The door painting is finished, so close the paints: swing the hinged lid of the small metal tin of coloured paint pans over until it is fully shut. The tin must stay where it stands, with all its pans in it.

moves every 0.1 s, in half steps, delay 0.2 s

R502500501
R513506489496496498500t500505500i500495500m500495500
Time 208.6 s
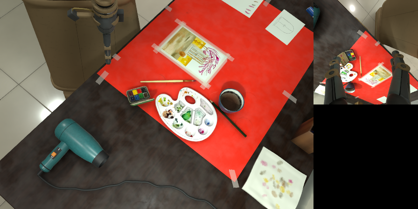C566 R487665369500600500488500599106t500437622i510562623m490562623e485578413

R530514470492490498500
R543522453486486497500t500510500i500490500m500490500
R557530440480480496500t500511500i500489500m500489500
R563538434477478497500t500510500i500489500m500489500
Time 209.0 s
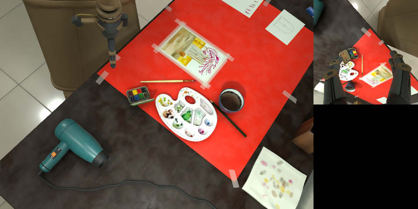C566 R492668363502600495482506598099t500443623i510556624m490556624e487582410

R564544432477478497500t500507499i500490499m500490499
R560550435477480497500t500505499i500489499m500489499
R558558438479480498500t500505500i500489500m500489500
R550554450480484499500t500506500i500488500m500488500
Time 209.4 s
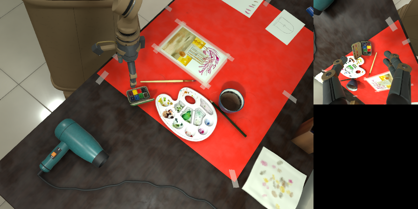C566 R504676350505598481468519593077t500453622i510544623m490544623e492590405

R536544463485488499500t500508500i500489500m500489500
R523528478489492499500t500509500i500495500m500495500
R509512491t500509500i500496500m500496500
R504502497t500508500
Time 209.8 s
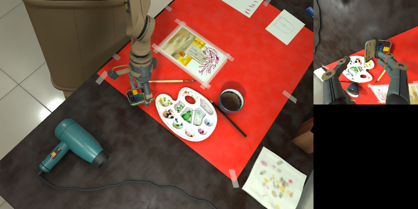C566 R513688339508595471458530586055t500462622i510530623m490530623e497605400

Rt500501500i500495500m500495500
Rt500501500i500499500m500499500
R504514497t500502500i500499500m500499500
R506540494498498499500t500513498i500492499m500492499
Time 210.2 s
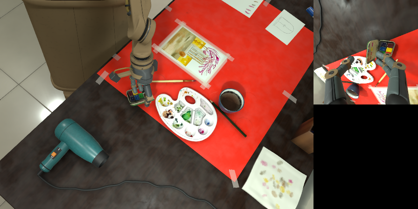C566 R514688339509595470458531585046t500467622i510528623m490528623e497606400

R507552495t500502500i500501500m500501500
R504548497498500499500t500501500i500502500m500502500
R500534504500500500500
R497516514504500502500t500499500i500502500m500502500
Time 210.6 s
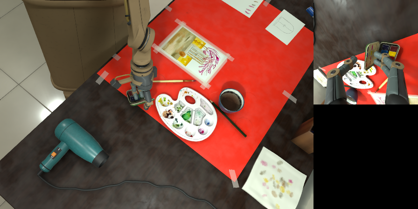C566 R514698338509595469458532585040t500472622i510526623m490526623e498615399

R494500520507500504500
R493488521510500503500
R492484528512500504500
R488484535515500506500
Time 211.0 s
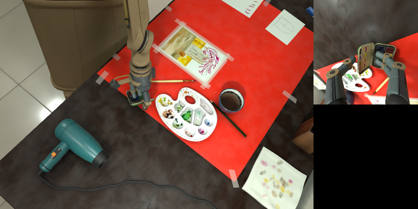C566 R513699342508596474457527586042t500471622i510528623m490528623e498613399

R488488539520500506500
R488496539520500506500
R487508536518500505500
R489516533516500504500
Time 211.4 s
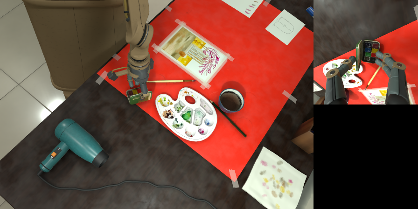C566 R510696350504599486456515589042t500471622i510528623m490528623e497608399

R492518528513500505500
R494518520509500505500
R498516512505500503500
R500514509
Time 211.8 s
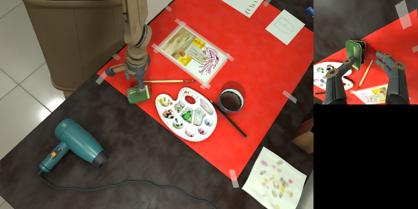C566 R508700356501600495456505590042t500471622i510528623m490528623e497610399

R499512506502500501500
R501510503
R502508501502500501500
hold
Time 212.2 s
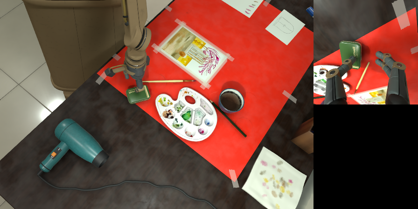C566 R507703357501600497456503590042t500471622i510528623m490528623e497612399

hold
R502488501
R503470499t500497500i500503500m500503500
R502452501t500491500i500509500m500509500
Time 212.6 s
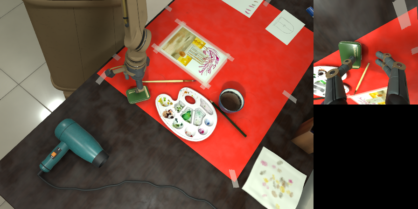C566 R507702357500600498456502590042t500471622i510528623m490528623e497612399

R500436504t500497500i500503500m500503500
R501426507t500494500i500506500m500506500
R499422511t500498500i500502500m500502500
R498430512t500492500i500508500m500508500
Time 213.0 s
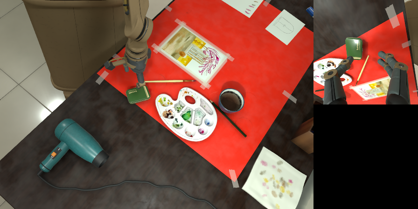C566 R507689358500600497456503590053t500466622i510533623m490533623e497601401

R498444512t500488500i500512500m500512500
R500464509t500484500i500516500m500516500
R502478505t500484500i500518500m500518500
Rt500483500i500517500m500517500
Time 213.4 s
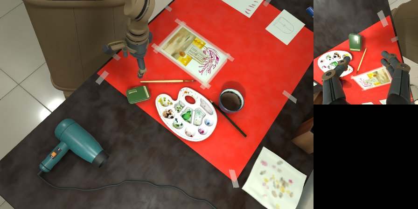C566 R507676360500600497456503590077t500454622i510545623m490545623e495591405

R502498501t500489500
Rt500494500i500506500m500506500
Rt500497500i500502500m500502500
hold
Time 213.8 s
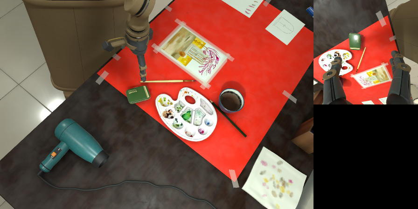C566 R507675360500600498456502590106t500438622i510562623m490562623e495590406

hold
hold
R504500500
hold
hold
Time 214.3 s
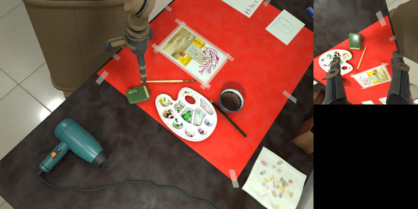C566 R507675360500600498456502590106t500436622i510563623m490563623e495590406

hold
hold
hold
hold
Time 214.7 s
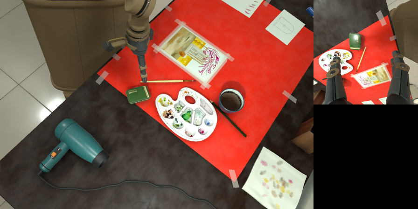C566 R507675360500600498456502590106t500436622i510563623m490563623e496590406

hold
hold
hold
hold
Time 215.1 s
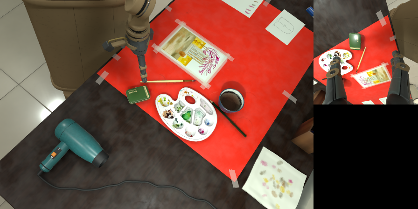C566 R507675360500600498456502590106t500436622i510563623m490563623e496590406

done
